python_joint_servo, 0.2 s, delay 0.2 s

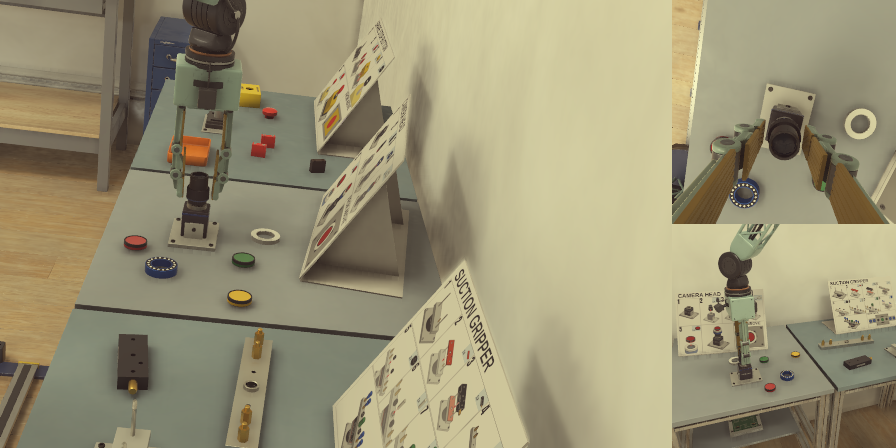R joints 36 43 98 0 40 139, 680 -476 110, 0 0 -100, 9 -100 0, 53. Torso joints 156. Camera -1136 -577 856, 91 -9 -40, -3 -99 14
arm.servo_j([0.632, 0.742, 1.710, 0.001, 0.690, 2.423])
arm.gripper.move(0.053)
torso.move(0.156)

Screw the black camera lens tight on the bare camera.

arm.servo_j([0.632, 0.743, 1.709, 0.000, 0.690, 1.751])
